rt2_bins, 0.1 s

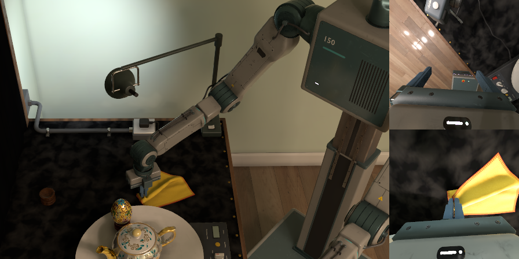R 493 -474 34, -1 -4 -100, -93 38 0, 2. L 724 239 237, 0 0 -100, 0 -100 0, 110. Camera 1374 432 1543, -57 -45 -69, -66 75 6

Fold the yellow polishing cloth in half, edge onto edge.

0 128 128 129 114 134 128 247 128 128 128 128 128 128 0
